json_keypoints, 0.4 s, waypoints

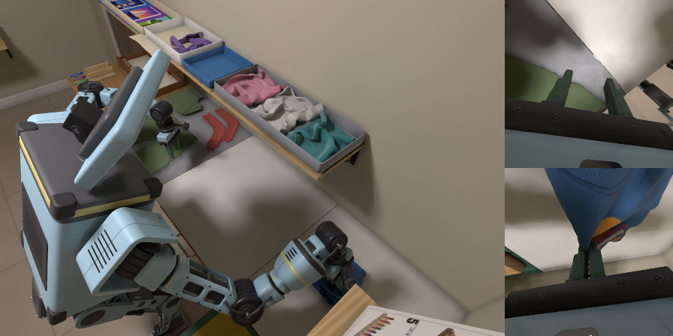R 518 -609 898, 4 -44 -90, 100 7 0, 4. L 407 251 882, 0 -17 -98, -82 -56 10, 50. Base. Camera 63 -659 1831, 44 49 -75, 77 -64 3
{"right": {"points": [513.5, -555.5, 1005.7, 505.9, -609.7, 898.2, 529.7, -608.0, 898.3]}, "left": {"points": [407.5, 272.0, 1000.1, 378.4, 231.3, 885.5, 436.1, 270.9, 878.4]}, "base": [0.0, 0.0, 0.000]}

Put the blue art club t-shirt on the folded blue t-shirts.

{"right": {"points": [516.1, -548.7, 989.2, 509.5, -602.9, 881.8, 531.2, -601.4, 881.9]}, "left": {"points": [407.5, 271.8, 1000.1, 378.3, 231.3, 885.5, 436.0, 270.8, 878.4]}, "base": [-0.1, -0.1, 0.000]}
